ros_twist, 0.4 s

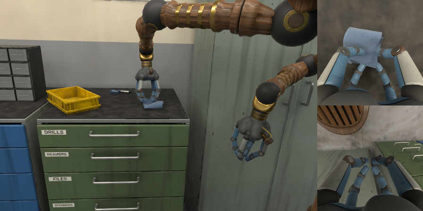R 271 229 867, 13 12 -98, 70 70 18, 20, tips 0 -20 179, 20 0 179, 0 20 179, -19 0 179. L 678 621 982, -25 -4 -97, -80 57 18, 50, tips 0 35 179, 35 0 179, 0 -34 179, -35 0 179. Camera -518 647 1344, 95 -7 -31, -6 -100 3

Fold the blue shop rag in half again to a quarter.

right_twist: {linear: {x: 0.000, y: 0.000, z: 0.000}, angular: {x: 0.00, y: 0.00, z: 0.00}}
right_gripper: {position: 0.021}
right_thumb: {thumb_x: 0.000, thumb_y: 0.000, thumb_z: 0.000}
right_index: {index_x: 0.000, index_y: 0.000, index_z: 0.000}
right_middle: {middle_x: 0.000, middle_y: 0.000, middle_z: 0.000}
right_ring: {ring_x: 0.000, ring_y: 0.000, ring_z: 0.000}
left_twist: {linear: {x: 0.012, y: 0.001, z: 0.011}, angular: {x: 0.00, y: 0.00, z: 0.00}}
left_gripper: {position: 0.050}
left_thumb: {thumb_x: 0.000, thumb_y: 0.000, thumb_z: 0.000}
left_index: {index_x: 0.000, index_y: 0.000, index_z: 0.000}
left_middle: {middle_x: 0.000, middle_y: 0.000, middle_z: 0.000}
left_ring: {ring_x: 0.000, ring_y: 0.000, ring_z: 0.000}
